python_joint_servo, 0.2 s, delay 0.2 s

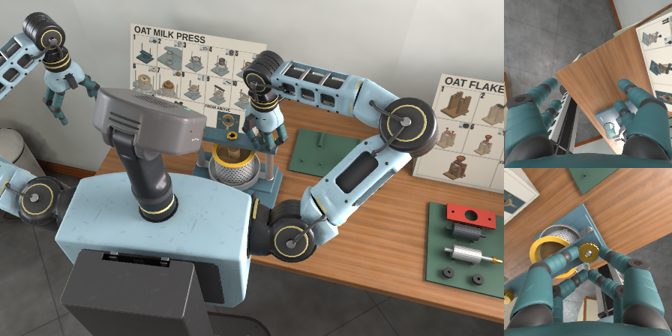R joints 143 47 -120 125 -55 82 14, 353 -152 249, 1 0 -100, -62 -78 -1, 21, tips 18 -18 130, 19 20 131, -19 5 127, -19 -6 127. L joints 110 73 -85 111 -75 111 3, 402 329 270, 0 0 -100, 79 -61 0, 84, tips 18 50 131, 19 -50 131, -19 -50 131, -19 50 131. Torso joints 692. Base. Camera -347 -228 1083, 59 9 -80, 13 -99 -2
right.servo_j([2.504, 0.820, -2.091, 2.180, -0.966, 1.427, 0.251])
right.gripper.move(0.021)
right.move_thumb(0.018, -0.018, 0.130)
right.move_index(0.019, 0.020, 0.131)
right.move_middle(-0.019, 0.005, 0.127)
right.move_ring(-0.019, -0.006, 0.127)
left.servo_j([1.924, 1.282, -1.483, 1.939, -1.313, 1.930, 0.046])
left.gripper.move(0.084)
left.move_thumb(0.018, 0.050, 0.131)
left.move_index(0.019, -0.050, 0.131)
left.move_middle(-0.019, -0.050, 0.131)
left.move_ring(-0.019, 0.050, 0.131)
torso.move(0.692)
base.move(0.000, 0.000, 0.000)

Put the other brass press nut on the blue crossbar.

right.servo_j([2.565, 0.712, -2.189, 2.098, -0.906, 1.372, 1.295])
right.gripper.move(0.007)
right.move_thumb(0.018, -0.004, 0.125)
right.move_index(0.019, -0.004, 0.121)
right.move_middle(-0.019, -0.002, 0.123)
right.move_ring(-0.019, 0.002, 0.123)
left.servo_j([1.925, 1.282, -1.482, 1.939, -1.312, 1.932, 0.046])
left.gripper.move(0.083)
left.move_index(0.019, -0.050, 0.132)
